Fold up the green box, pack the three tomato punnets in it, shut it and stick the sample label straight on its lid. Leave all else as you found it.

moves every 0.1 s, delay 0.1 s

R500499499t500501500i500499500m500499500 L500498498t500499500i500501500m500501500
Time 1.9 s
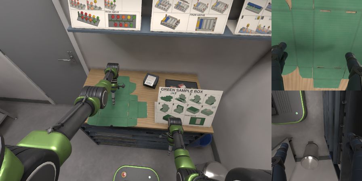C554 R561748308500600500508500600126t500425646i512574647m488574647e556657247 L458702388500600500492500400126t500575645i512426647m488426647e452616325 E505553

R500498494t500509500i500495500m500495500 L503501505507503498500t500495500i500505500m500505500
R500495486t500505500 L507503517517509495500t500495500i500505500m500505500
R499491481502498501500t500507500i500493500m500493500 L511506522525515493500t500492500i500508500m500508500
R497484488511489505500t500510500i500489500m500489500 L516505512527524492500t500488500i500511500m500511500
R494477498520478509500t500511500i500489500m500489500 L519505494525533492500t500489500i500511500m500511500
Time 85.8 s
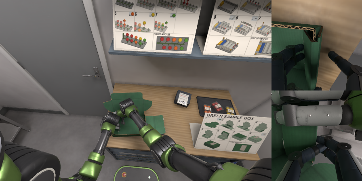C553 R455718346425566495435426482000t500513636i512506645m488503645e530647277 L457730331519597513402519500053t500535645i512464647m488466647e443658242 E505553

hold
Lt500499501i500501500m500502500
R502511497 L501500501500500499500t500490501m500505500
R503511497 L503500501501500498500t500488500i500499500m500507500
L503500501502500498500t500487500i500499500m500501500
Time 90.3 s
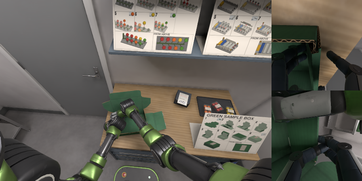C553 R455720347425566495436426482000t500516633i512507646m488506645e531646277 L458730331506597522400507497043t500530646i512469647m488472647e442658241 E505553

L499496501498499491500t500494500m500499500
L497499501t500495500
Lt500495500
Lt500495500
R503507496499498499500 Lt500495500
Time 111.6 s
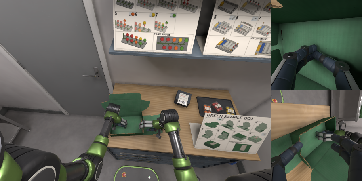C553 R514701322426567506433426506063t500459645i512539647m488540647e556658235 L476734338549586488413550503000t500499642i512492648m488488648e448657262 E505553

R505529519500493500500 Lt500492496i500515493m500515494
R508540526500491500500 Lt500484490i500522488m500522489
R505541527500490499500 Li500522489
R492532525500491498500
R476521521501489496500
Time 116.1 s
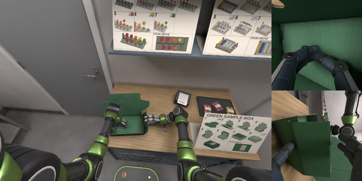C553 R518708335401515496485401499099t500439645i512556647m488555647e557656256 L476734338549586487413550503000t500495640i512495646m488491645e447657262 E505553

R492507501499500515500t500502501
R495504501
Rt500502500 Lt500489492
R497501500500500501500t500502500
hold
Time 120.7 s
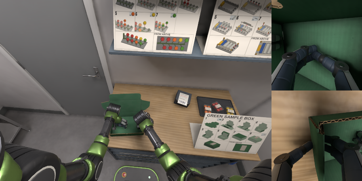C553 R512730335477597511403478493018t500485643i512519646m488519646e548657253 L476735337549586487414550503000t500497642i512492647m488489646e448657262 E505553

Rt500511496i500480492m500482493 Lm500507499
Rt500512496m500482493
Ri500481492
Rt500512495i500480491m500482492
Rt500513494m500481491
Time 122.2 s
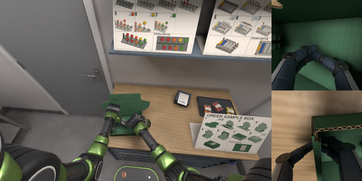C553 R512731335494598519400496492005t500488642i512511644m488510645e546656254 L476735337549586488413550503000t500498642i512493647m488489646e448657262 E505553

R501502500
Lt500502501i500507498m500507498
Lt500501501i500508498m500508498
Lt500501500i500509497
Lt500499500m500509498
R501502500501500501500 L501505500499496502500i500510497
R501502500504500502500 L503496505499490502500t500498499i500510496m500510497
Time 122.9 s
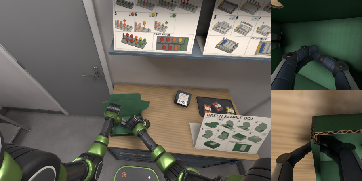C553 R512731335497598522400499491004t500489642i512510644m488510645e545656253 L476734338549586488413550503000t500497641i512493646m488489646e448657262 E505553

R501502499506500503500 L508481510500489500500t500498499i500511496m500511497
R501502499507500503500 L516461515503495495500t500497498m500511496
R501502499506500503500 L527448515505502490500t500495497i500510495
L539449514507507487500t500494497i500510495m500509496
L551458514507508485500t500493497i500511495m500510496
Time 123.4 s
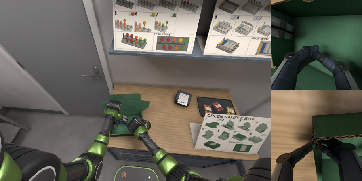C554 R512731334494596527400497491003t500489642i512510644m488510645e548657249 L480727340553585493415552495000t500498642i512496646m488493646e448657261 E505553

L559469515507509485500t500493496m500510495
R500502499501500500500 L565481514507509485500t500492495i500511494m500510495
L568493511507509485500t500491495i500512494m500511495
L557506507506507487500t500491495i500513494m500511495
L535518503t500490494i500513493m500512494
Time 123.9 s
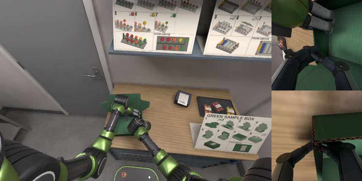C554 R512731334493595530400496491003t500489642i512510644m488509645e548657248 L506712347570571493430570513000t500498641i512497646m488494646e452656267 E505553

L514524500t500489494i500514493m500512494
R500503499 L501524500m500513493
R500505500 L496522499t500490494i500515492
R500506500500500498500 L495523498t500494497i500515493m500513494
R500507500 L497521498t500498499i500514493
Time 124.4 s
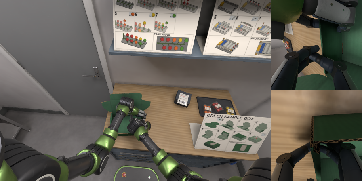C553 R512731335493595530400496491003t500489642i512509643m488509644e548657249 L515717350574567494435574518000t500490637i512497646m488495645e454655271 E505553

R500508500500500497500 Lt500502502i500513494m500512495
Lt500506504i500511495m500510496
Lt500506504
R500506500500499499500
Lt500505504m500511496
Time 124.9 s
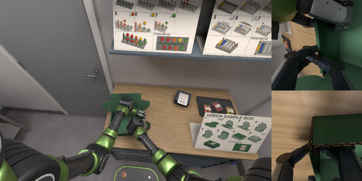C553 R512732335496595531400499491003t500489642i512510644m488509645e547657251 L514719350574567494435574519000t500486635i512497646m488494645e454655271 E505553

hold
Lt500506504
L500513497t500507504i500510495m500510496
R500504500 L501501498t500508505i500510496
R500503500499500500500 L501488498t500506504i500511495m500511496
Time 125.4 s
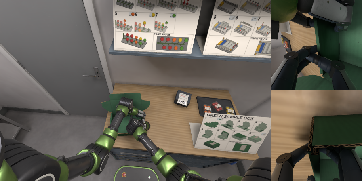C553 R512732335497595531400500491004t500489642i512510644m488509645e547657251 L514719350574567494435574519000t500486635i512496646m488494646e454655271 E505553

R501501500498500500500 L498475499t500503502i500513494m500512495
R502500500 L491465498t500493496i500517491m500515492
R508500499499501500500 L473462491500498501500t500499500i500509495m500509495
R516500497500503500500 L456465483500496504500t500510505i500499499m500501499
R526500495500505500500 L443470477500494506500t500523507i500485502m500486502
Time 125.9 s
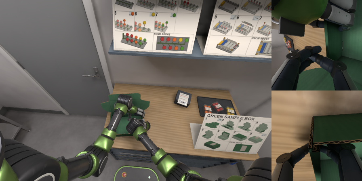C554 R513732334497596529400500491004t500489642i512510644m488509645e547657249 L511709348574567494435574517000t500490637i512501644m488498644e452656266 E505553

R531500495500506500500 L438474476500494506500t500518508i500491502m500494502
R530500496500505500500 L436479475500494506500t500524508i500483503m500486502
R525500497500504500500t500510496i500488494m500489495 L434483476500494506500t500520509i500489503m500491502
R516500498500503500500t500504499i500496499m500496499 L433488477500493507500t500528509i500483503m500483502
R508497499500501501500t500499500i500501500m500501500 L432492478500493507500t500512504i500493501m500495501
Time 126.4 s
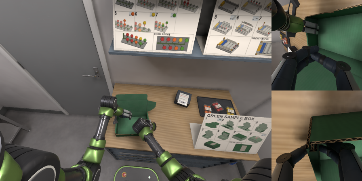C554 R524732333499596528400499498004t500488642i512509644m488509645e551658245 L485698339568573501427568512000t500503641i512492645m488490645e446658252 E505553

R504478500498497507500t500498500i500502500m500502500 L431496479500494507500t500512501i500489500m500491500
R502456500495493513500t500497500i500503500m500503500 L430500481500494507500t500504500i500495500m500496500
R503440501491493515500t500496500i500504500m500504500 L430505483500494507500t500512500i500488500m500488500
R506436501489497513500t500496500i500505500m500506500 L434509486500494507500t500513500i500486500m500486500
R521440498495509509500t500486502i500514502m500515501 L454509491500496505500
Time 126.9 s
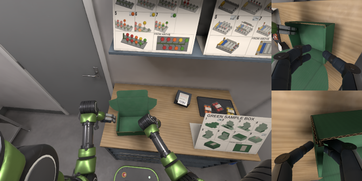C554 R526723333489596524401490495010t500485643i512512644m488513645e554658241 L458696332562578507421562505024t500521645i512480646m488480646e446658242 E505553

R539447494502523506500t500492502i500508502m500508501 L475506495i500493500
R556460490508533503500t500486502i500514502m500513501
R567471487510537502500t500494501i500506501m500505501
R574482485511539501500t500487500i500513500m500512500
R576489486511539501500t500496500i500504500m500504500
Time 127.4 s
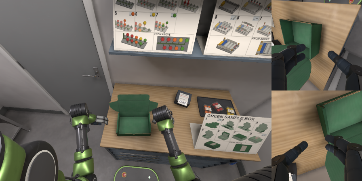C554 R542699331484594530406477523041t500470645i512528647m488528647e556658236 L443699329558581509418558502050t500534645i512467646m488467646e447658241 E505553

R577497487511539501500t500489500i500511500m500511500
R572502488510537500500t500484500i500516500m500516500
R551504491507527500500t500477500i500523500m500523500
R527503495504515499500t500481500i500521500m500521500
Rt500489500
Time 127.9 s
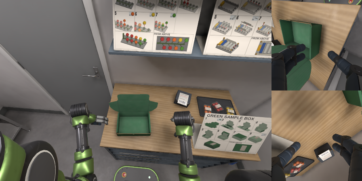C554 R572697326503588547430468564080t500450646i512547647m488547647e555657227 L443699329557581509418557502050t500534645i512467646m488467646e447658241 E505553

hold
hold
hold
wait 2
R500499498
R500499497
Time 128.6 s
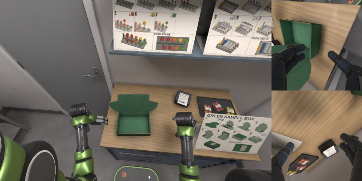C554 R575697326506588548433468567104t500439646i512560647m488560647e554657226 L443699329557582509418557502050t500534645i512467646m488467646e447658241 E505553

hold
hold
hold
hold
B499498503
B497493511
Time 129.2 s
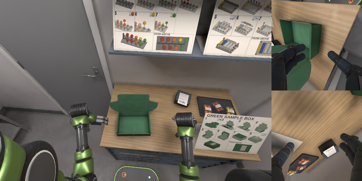C554 R575697326506588548433468567104t500439646i512560647m488560647e554657226 L443699329557582509418557502050t500534645i512467646m488467646e447658241 E505553

B494486523
B490478536
B487470547
B485464555
B484460563
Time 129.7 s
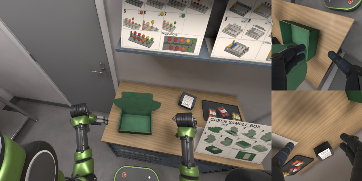C554 R576697325506588548433468567104t500439646i512560647m488560647e558657224 L444699329557581509418558502050t500534645i512467646m488467646e450658238 E505553

B483456570
B482453574
B481452575
B481452575
B482454573
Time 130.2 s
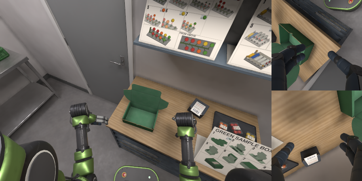C554 R575697326506588548433468567104t500439646i512560647m488560647e555657226 L443699329557581509418557502050t500534645i512467646m488467646e447658241 E505553

B483457569
B484461562
B486466554
B489472544
B491479533
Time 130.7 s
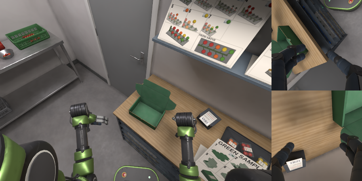C553 R575697326506588548433468567104t500439646i512560647m488560647e554657227 L443699330557582509418557502050t500534645i512467646m488467646e446658242 E505553

B494487521
B498495509
hold
hold
hold
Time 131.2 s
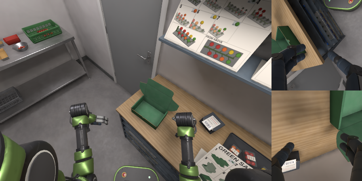C553 R574697326506588548433468567104t500439646i512560647m488560647e554657226 L443699330557582509418557502050t500534645i512467646m488467646e446658242 E505553

hold
hold
E499500
E484500
E456500
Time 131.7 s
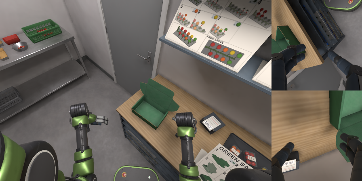C554 R575697326506588548433468567104t500439646i512560647m488560647e554657226 L443699329557582509418557502050t500534645i512467646m488467646e447658241 E505553

E423499
E396499
E384499
E390499
E414500
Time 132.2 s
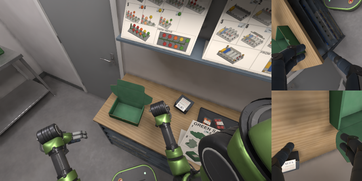C553 R539697346490588547414468540104t500439646i512560647m488560647e553657244 L414699305551581528422557474050t500534645i512467646m488467646e447658223 E485553

E448500
hold
hold
hold
hold
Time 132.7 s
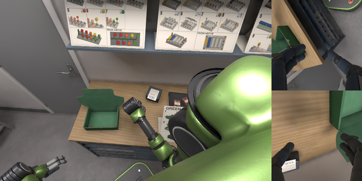C553 R495697352473588540405468507104t500439646i512560647m488560647e545657263 L393699269537582544437557448050t500534645i512467646m488467646e453658205 E464553

hold
hold
R516497520498504496500
R532494540496509493500
R547493553497513493500
R555495554498516494500
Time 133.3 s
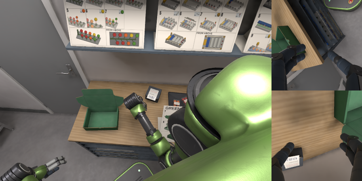C553 R501696361479590539405473513104t500439646i512560647m488560647e541658267 L393699269537581544437557448050t500534645i512467646m488467646e453658205 E464553

R561497550499517496500
R565498546498519496500
R568499541498519497500
R570500538498520498500
R572502535497520498500
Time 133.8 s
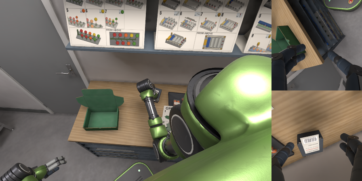C553 R527696381494592539410478538104t500439646i512560647m488560647e535658281 L393699269537582544437557448050t500534645i512467646m488467646e453658204 E464553

R573503532497520499500
R575504528497520499500
R576505524496520500500
R577507519496521500500
R578509514496521500500
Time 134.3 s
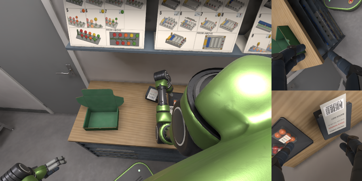C553 R555697393505593535423481561104t500439646i512560647m488560647e537655298 L393699269537582544437557448050t500534645i512467646m488467646e453658204 E464553

R578512509495522501500
R578514505493522501500
R577517500492523502500
R575521495492522501500
R570530491495518501500
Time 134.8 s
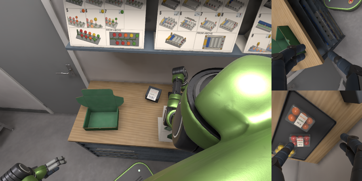C553 R589703397512596524446486583104t500439646i512560647m488560647e549647315 L393699269537582544437557448050t500534645i512467646m488467646e453658204 E464553

R561535488498512500500
R541528490500507499500
hold
hold
hold
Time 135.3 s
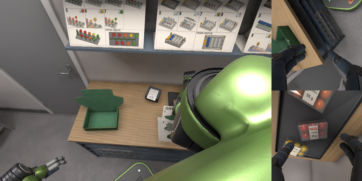C553 R611715394515597517463490592104t500439646i512560647m488560647e560639324 L392699268537582544437557448050t500534645i512467646m488467646e452658204 E464553

hold
hold
hold
hold
hold
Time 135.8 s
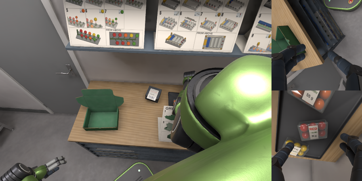C553 R611715394516597517462490592104t500439646i512560647m488560647e561639324 L393699269537582544437557448050t500534645i512467646m488467646e453658204 E464553

R499498498
hold
hold
hold
hold
R500517498499501498500t500502500i500499500m500499500
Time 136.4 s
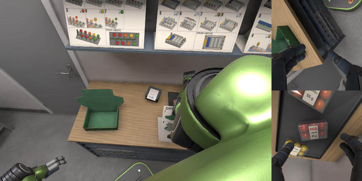C553 R611715394516597517462490592104t500439646i512560647m488560647e560639324 L393699269537582544437557448050t500534645i512467646m488467646e453658204 E464553

R500533497498502495500t500506501i500496501m500497501
R500538496t500501500i500499500m500499500
R500532497t500499500
R500521498
R499513498
